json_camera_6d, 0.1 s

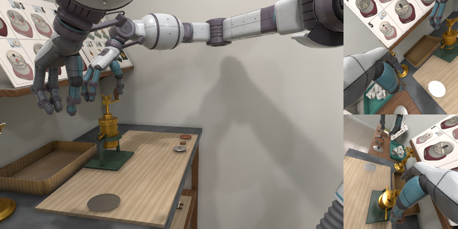R -238 -75 987, 1 97 24, -60 20 -77, 117, tips 20 -13 150, 30 124 155, 6 125 155. L -247 -20 621, 0 97 24, 88 12 -47, 30, tips 21 -32 153, 30 -83 155, 5 -83 154. Base. Camera 433, 0 -97 -24
{"right": {"position": [-0.238, -0.075, 0.987], "rotation": [0.799, 0.135, -0.586, -0.602, 0.199, -0.774], "gripper": 0.117, "thumb": [0.020, -0.013, 0.150], "index": [0.030, 0.124, 0.155], "middle": [0.006, 0.125, 0.155]}, "left": {"position": [-0.247, -0.020, 0.621], "rotation": [0.480, -0.214, 0.851, 0.877, 0.116, -0.466], "gripper": 0.030, "thumb": [0.021, -0.032, 0.153], "index": [0.030, -0.083, 0.155], "middle": [0.005, -0.083, 0.154]}, "base": [0.000, 0.000, 0.000]}

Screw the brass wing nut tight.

{"right": {"position": [-0.234, -0.073, 0.985], "rotation": [0.802, 0.134, -0.582, -0.597, 0.201, -0.776], "gripper": 0.118, "thumb": [0.017, -0.013, 0.149], "index": [0.030, 0.124, 0.155], "middle": [0.005, 0.125, 0.155]}, "left": {"position": [-0.247, -0.020, 0.622], "rotation": [0.480, -0.214, 0.851, 0.877, 0.116, -0.466], "gripper": 0.030, "thumb": [0.021, -0.032, 0.153], "index": [0.030, -0.083, 0.155], "middle": [0.005, -0.083, 0.154]}, "base": [0.000, 0.000, 0.000]}
